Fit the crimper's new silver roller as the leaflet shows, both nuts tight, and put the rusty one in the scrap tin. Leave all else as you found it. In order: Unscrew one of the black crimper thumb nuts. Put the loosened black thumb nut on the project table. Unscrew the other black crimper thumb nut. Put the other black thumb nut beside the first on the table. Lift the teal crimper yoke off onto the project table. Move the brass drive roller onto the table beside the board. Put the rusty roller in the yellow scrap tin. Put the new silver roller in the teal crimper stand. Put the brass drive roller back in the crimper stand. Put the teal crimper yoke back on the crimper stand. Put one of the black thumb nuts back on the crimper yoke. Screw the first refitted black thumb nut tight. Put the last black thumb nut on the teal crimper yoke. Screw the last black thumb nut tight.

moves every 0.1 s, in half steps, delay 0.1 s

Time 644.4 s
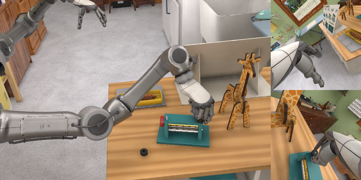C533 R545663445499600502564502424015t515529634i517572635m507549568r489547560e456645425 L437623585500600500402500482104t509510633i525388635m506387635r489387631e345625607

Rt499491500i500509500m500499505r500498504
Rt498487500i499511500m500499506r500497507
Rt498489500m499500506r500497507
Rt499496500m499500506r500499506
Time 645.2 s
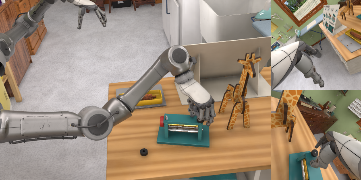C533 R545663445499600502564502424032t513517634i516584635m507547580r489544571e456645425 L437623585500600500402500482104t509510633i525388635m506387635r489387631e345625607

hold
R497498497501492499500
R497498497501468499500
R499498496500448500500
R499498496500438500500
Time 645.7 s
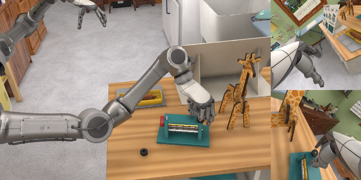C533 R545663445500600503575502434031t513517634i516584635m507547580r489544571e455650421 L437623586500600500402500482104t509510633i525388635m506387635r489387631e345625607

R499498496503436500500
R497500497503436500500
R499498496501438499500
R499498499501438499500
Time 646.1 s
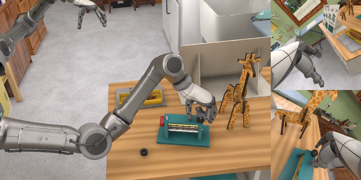C533 R545663445498600502597502475031t513517634i516584635m507547580r489544571e455656412 L437623585500600500402500482104t509510633i525388635m506387635r489387631e345625607

R500498497503436500500
R499498496503436500500
R499498496503438500500
R499498496503438500500
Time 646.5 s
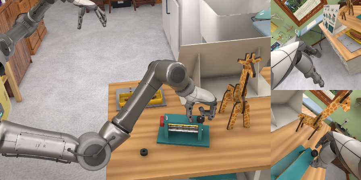C533 R546663445498600501598502521031t513517634i516584635m507547580r489544571e455657404 L437623585500600500402500482104t509510633i525388635m506387635r489387631e345625607

R497498497503436500500
R499498496503436500500
R500498497503436500500
R500496497503438500500
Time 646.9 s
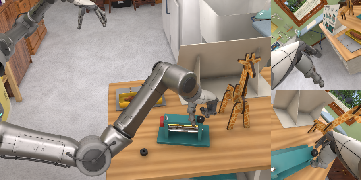C533 R546663445498600500578502563031t513517634i516584635m507547580r489544571e458653399 L437623585500600500402500482104t509510633i525388635m506387635r489387631e345625607

R499496499501438501500
R497496497501436501500
R497496497503444500500
R497496497503468500500
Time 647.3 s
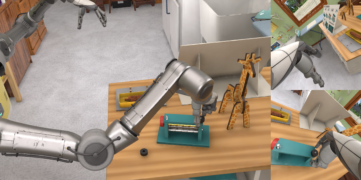C533 R546663445497600499542502591031t513517634i516584635m507547580r489544571e462642398 L437623585500600500402500482104t509510633i525388635m506387635r489387631e345625607

hold
R497498497
hold
hold
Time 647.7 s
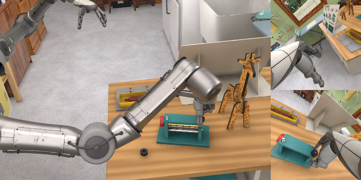C533 R546663445497600500534501594031t513517634i516584635m507547580r489544571e462641398 L437623585500600500402500482104t509510633i525388635m506387635r489387631e345625607

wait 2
Rt500502500i500498500
Rt501504500i500495500
Rt501504500
Rt501504500i499500500
Rt501504500i500501500
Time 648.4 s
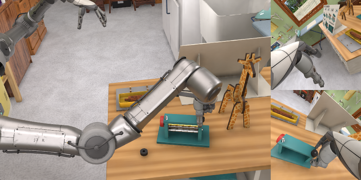C533 R546663445497600500534501594026t514522634i516582636m507547580r489544571e462641398 L437623585500600500402500482104t509510633i525388635m506387635r489387631e345625607

hold
Rt500504500
Rt501504500
hold
Rt501504500
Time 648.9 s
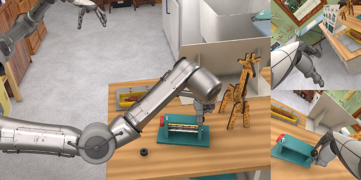C533 R546663445497600500534501594021t515527634i516583636m507547580r489544571e462641398 L437623585500600500402500482104t509510633i525388635m506387635r489387631e345625607

hold
Rt501503500
Rt501503500
Rt500501500
Rt500503499i500495499m500500499
Rt501507498i501490499m500500497r500500498
Rt500506498i500492499m500500496r500500497
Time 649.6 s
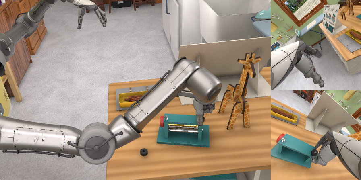C533 R546663445497600500534501594017t515530634i516582635m507547580r489544571e462641398 L437623585500600500402500482104t509510633i525388635m506387635r489387631e345625607

Rt500506498i500493499r500500497
Rt500508498i500495499m500500497r500500497
Rt501509498i501495499m500500497r500500497
Rt501510498i501495499m500500497r500500497
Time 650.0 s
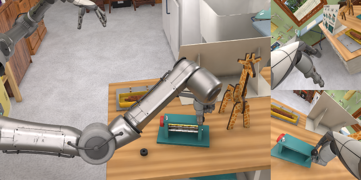C533 R546663444497600500534501594011t516532633i517574634m507547575r489544567e462641398 L437623585500600500402500482104t509510633i525388635m506387635r489387631e345625607

Rt501511497i501494499m500500497r500501497
R499498499t501513497i501493499m500500497
Rt501514497i501492499m500500497r500501498
Rt501514496m500501497r500501498
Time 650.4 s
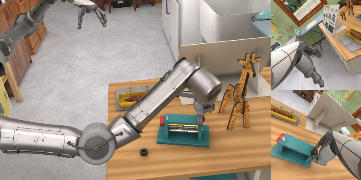C533 R546663444497600500534501594010t516533634i517573634m507547571r489545563e462641398 L437623585500600500402500482104t509510633i525388635m506387635r489387631e345625607

R496498499t501514496i501491498
Rt501514496m500501498r500501498
Rt501513496m500501499
Rt501513496
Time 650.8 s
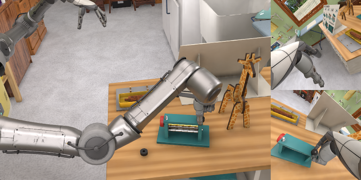C533 R546663444497600500534501594010t516534634i517573635m507549568r489546560e462641398 L437623585500600500402500482104t509510633i525388635m506387635r489387631e345625607

Rt501513496
Rt501513496
Rt501513496
Rt501513496
Rt501513496
R499498499500520500500t501513496
R496498499500550500500t501513496
R496498499500570500500t501514496
R496500499500574500500t501513496
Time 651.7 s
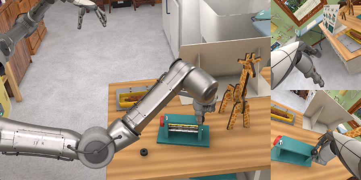C533 R545663444497600501555501584010t516534634i518572635m507549568r489546560e459649397 L437623585500600500402500482104t509510633i525388635m506387635r489387631e345625607

R496500499499576501500t501514497i500490498
R494498500499578501500t501514497
R497498500497578500500t501514496
R497500500499578499500t501514496
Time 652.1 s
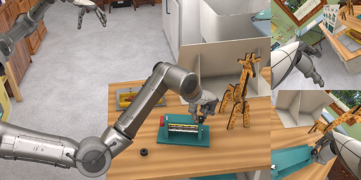C533 R545663444497600502590502543010t516534634i517573635m507549568r489546560e456657401 L437623585499600500402499482104t509510633i525388635m506387635r489387631e345625607

R497500500499578499500t501514496
R497498500497578500500t501514496
R497498503497576500500t501514496i501490497
R499498499500500500500t501514496
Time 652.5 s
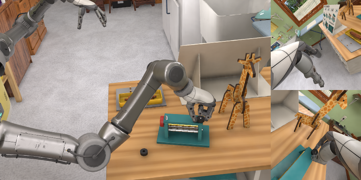C533 R545663444498600503599502488010t516534634i517573635m507549568r489546560e455657410 L437623585500600500402500482104t509510633i525388635m506387635r489387631e345625607

R499498499t501514496
Rt501513496
Rt501513496
Rt501513496
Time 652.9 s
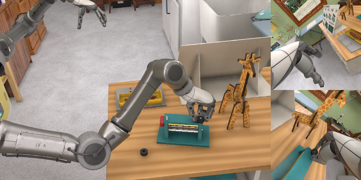C533 R545663444498600503600502495010t516535634i516573635m507549568r489546560e455658408 L437623585500600500402500482104t509510633i525388635m506387635r489387631e345625607

Rt501513496
Rt500506498i501495499
Rt500499500i501500500
Ri500501500
hold
Rt500500499i500501500
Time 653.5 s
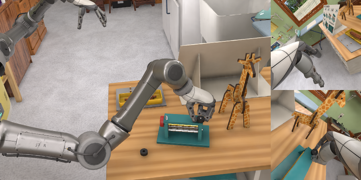C533 R545663444498600503600502495013t516532634i516575635m507549568r489546560e455658408 L437623585500600500402500482104t509510633i525388635m506387635r489387631e345625607

Rt500499500i500502500
Rt499494500i500506500m500500501r500500501
Rt498487500i500509500m500499506r500498505
Rt498487500i500510501r500499506
Rm500500506r500499506
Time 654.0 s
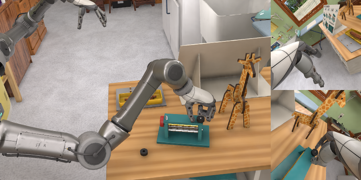C533 R545663444498600503600502495028t514521634i516584635m507548573r489544565e455658408 L437623585500600500402500482104t509510633i525388635m506387635r489387631e345625607

Ri500502500m500500506r500499506
Ri500499500m500499506
Ri500498500
Ri500498500r500500501
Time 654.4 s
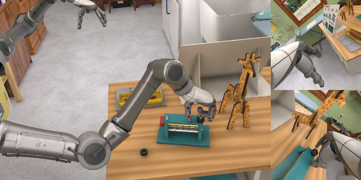C533 R545663444498600503600502495032t513518634i516585636m507547580r489543571e455658408 L437623585500600500402500482104t509510633i525388635m506387635r489387631e345625607

hold
hold
R497498497500494500500
R499498499500472500500
R500498497500450500500
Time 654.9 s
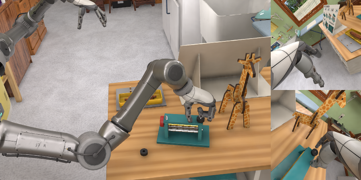C533 R545663444497600502600503504031t513518634i516584635m507547580r489544571e455658407 L437623585500600500402500482104t509510633i525388635m506387635r489387631e345625607

R500498497501438499500
R500498497503436500500
R500498500503436500500
R500496500503442500500
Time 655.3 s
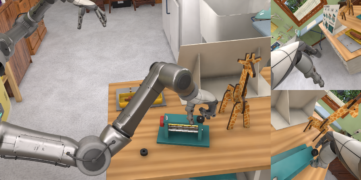C533 R545663445497600501588503547031t513518634i516584635m507547580r489544571e456656401 L437623585500600500402500482104t509510633i525388635m506387635r489387631e345625607

R499496499503464500500
hold
hold
hold
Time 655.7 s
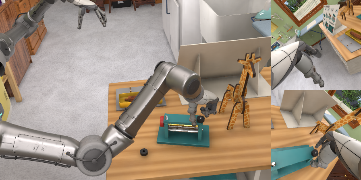C533 R545663445496600502580502560031t513518634i516584635m507547580r489544571e457654399 L437623585500600500402500482104t509510633i525388635m506387635r489387631e345625607

hold
R500500497
hold
R499498499
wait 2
Rt500501500i500498500
Rt501504500i500495500
Ri500495500
